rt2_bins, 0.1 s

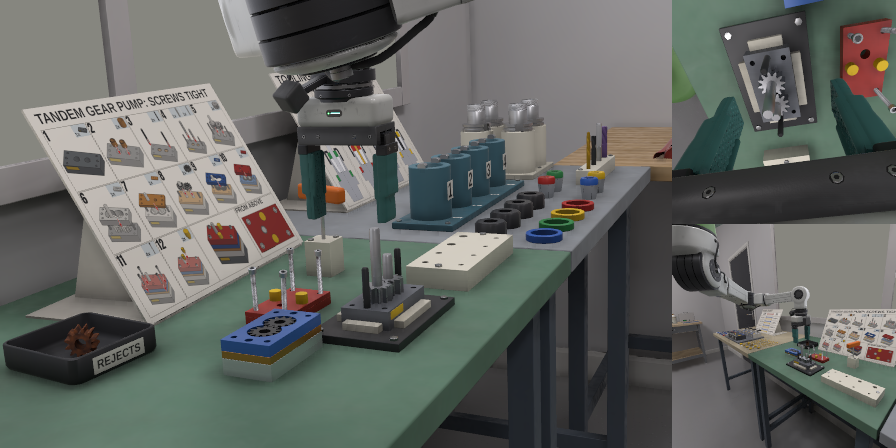R 686 -209 982, 0 0 -100, 92 -39 0, 75. Base. Camera 612 724 1169, 10 -97 -21, -99 -8 -6

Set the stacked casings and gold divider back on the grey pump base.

0 141 141 128 128 128 128 50 128 128 128
